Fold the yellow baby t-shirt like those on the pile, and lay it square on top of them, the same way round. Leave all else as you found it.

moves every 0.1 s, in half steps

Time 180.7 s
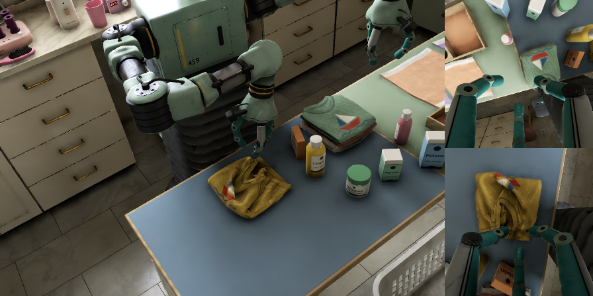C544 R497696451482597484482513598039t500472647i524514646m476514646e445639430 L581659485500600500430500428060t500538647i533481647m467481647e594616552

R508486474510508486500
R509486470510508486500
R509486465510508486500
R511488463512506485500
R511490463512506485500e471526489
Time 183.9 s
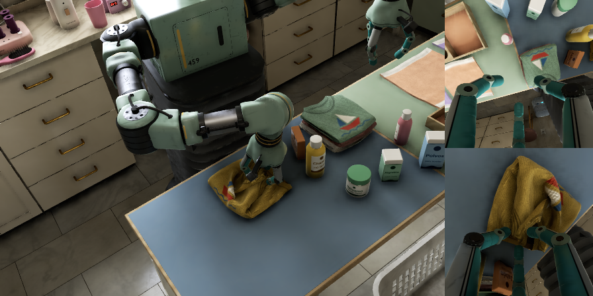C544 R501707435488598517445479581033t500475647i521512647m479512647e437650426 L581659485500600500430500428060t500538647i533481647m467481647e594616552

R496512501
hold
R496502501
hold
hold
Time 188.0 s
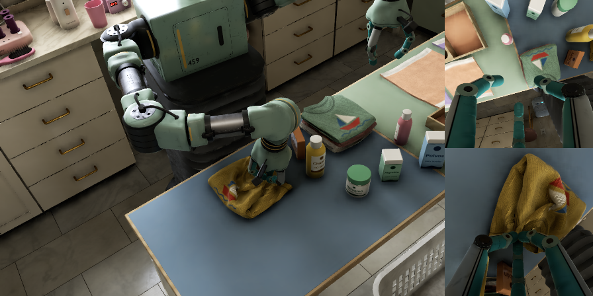C544 R504708434486597521446475580002t500490644i507503644m492503644e441650427 L581659485500600500430500428060t500538647i533481647m467481647e594616552

R515492493506500504500
R515494493505500503500
R515496493505500503500
R515498493506500504500
R515500493506500504500
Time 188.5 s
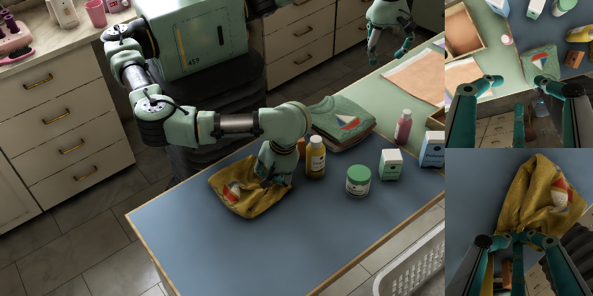C544 R507707433484596525447470579002t500490644i507503644m492502644e447648429 L581659485500600500430500428060t500538647i533481647m467481647e594616552

R515502493506500504500
R515504493505500503500
R513506494505500503500
R513506494505500503500
R511508494505500503500
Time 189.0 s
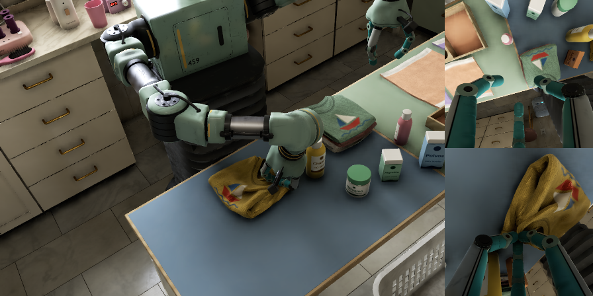C544 R510708431481594528447466578001t500490644i507503644m492502644e453648432 L581659485500600500430500428060t500538647i533481647m467481647e594616552

R509506497505500503500
R506504498
R502502499
hold
hold
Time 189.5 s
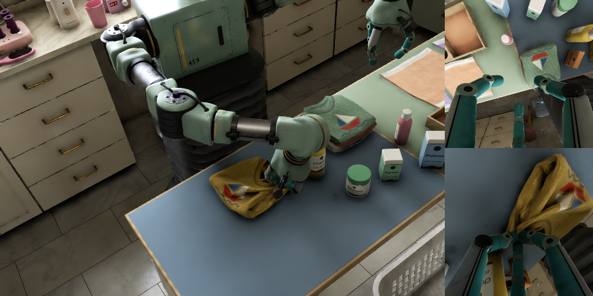C544 R512709431480593531448463577001t500490644i507503644m492502644e457649434 L581659485500600500430500428060t500538647i533481647m467481647e594616552

R496498501500500500500
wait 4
Rt500508496i486494492m514494492
Rt500498499i497500497m503501497
Rt500488502i510507502m490508502
Rt500484503i515510503m486510503
Ri516510503m485510504
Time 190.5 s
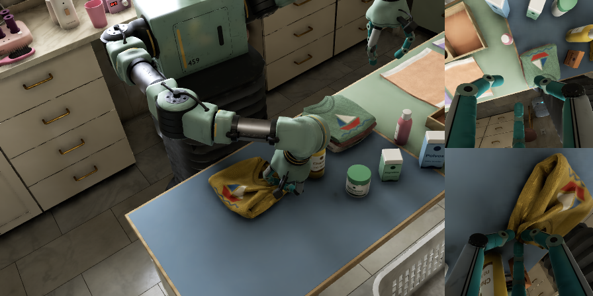C544 R512709430479593531448463577020t500480646i515508645m485508645e457649434 L581659485500600500430500428060t500538647i533481647m467481647e594616552

Ri508505501m492505502
hold
hold
R496494501
R498490501
R497482499
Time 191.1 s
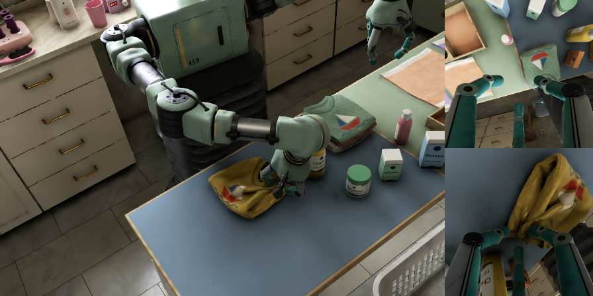C544 R512709430479593531448463577037t500474647i523513646m477513647e457649434 L581659485500600500430500428060t500538647i533481647m467481647e594616552

R499472498
R499464496
R500456494
R497452492
R494450494497500499500
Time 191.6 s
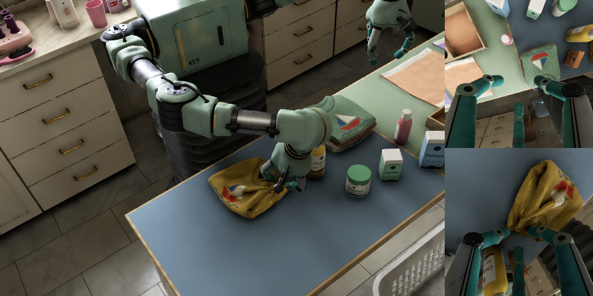C544 R513702429479593531448463577037t500474647i523513646m477513647e458644435 L581659485500600500430500428060t500538647i533481647m467481647e594616552

R485450494494500496500
R477450493492500494500
R465450491489500493500
R455450486489500491500
R445452480489500491500e432480472
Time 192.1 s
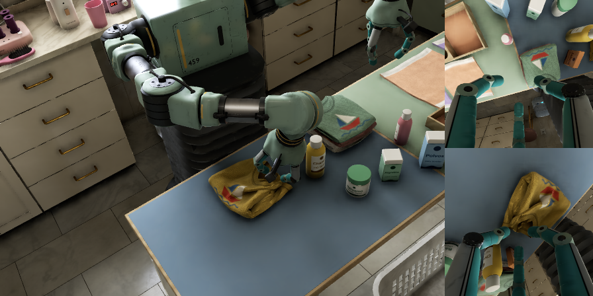C544 R509693427483595525447469579037t500474647i523513646m477513647e451637432 L581659485500600500430500428060t500538647i533481647m467481647e594616552

R437454477489500491500
R433458476489500493500
R430464475489500493500
R430470475489500493500
R430476475489500493500
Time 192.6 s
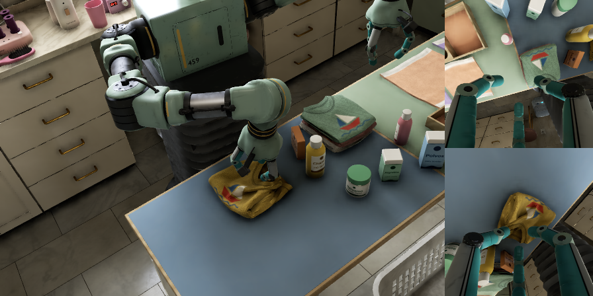C544 R496685421488598518445479581037t500474647i523513646m477513647e434633427 L581659485500600500430500428060t500538647i533481647m467481647e594616552

R434482478489500493500
R436486479489500493500
R437490481489502493500
R437490481489502493500
R435492484489500493500
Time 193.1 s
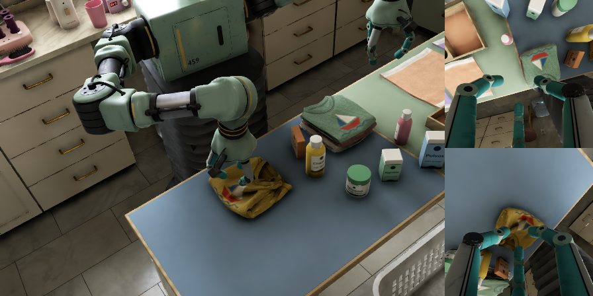C544 R484683416493599510445488583037t500474647i523513646m477513647e419632425 L581659485500600500430500428060t500538647i533481647m467481647e594616552

R435492484489500491500
R434494486489500491500
R432494487489500491500
R433494489489500493500
R431494489
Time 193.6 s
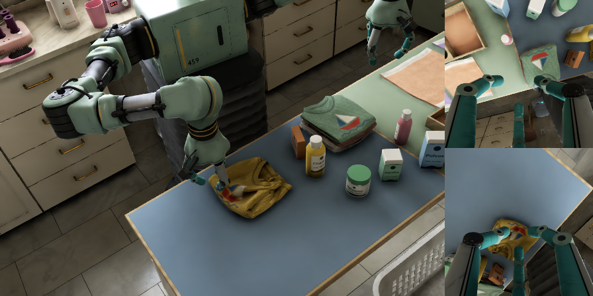C544 R471682413499600502444498583037t500474647i523513646m477513647e403633425 L581659485500600500430500428060t500538647i533481647m467481647e594616552

R431494489495500497500
R431496489
R429496490
R430496492
R430496494
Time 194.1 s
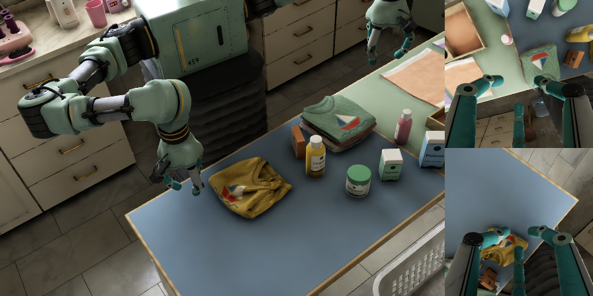C544 R458681410501600500444500583037t500474647i523513646m477513647e390633427 L581659485500600500430500428060t500538647i533481647m467481647e594616552

R430496494
R435496494
R437496496
R444496496
R453498497
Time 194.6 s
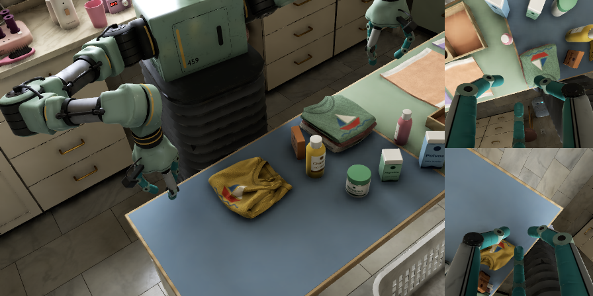C544 R445681409501600500444500583037t500474647i523513646m477513647e378633430 L581658485500600500430500428060t500538647i533481647m467481647e594616552

R461498498
R470498499
R481498500
hold
R496498501
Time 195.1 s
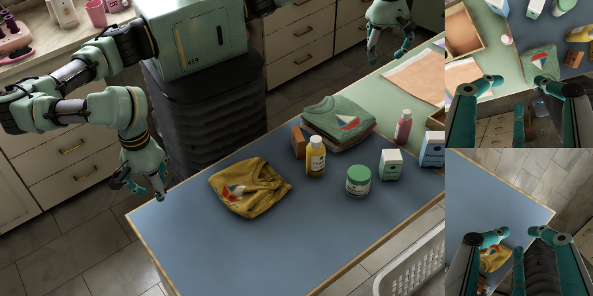C544 R439681408501600500444500583037t500474647i523513646m477513647e374634432 L581658485500600500430500428060t500538647i533481647m467481647e594616552

hold
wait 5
R501498504500502500500 L496498499t500491500i492504500m508505500
R502498506 L491498497t500496499i495503499m505503498
R503498509500506500500 L483498493500502500500t500485495i481511493m519511492
R504498511499508498500 L477500489t500495500i496502500m505503500
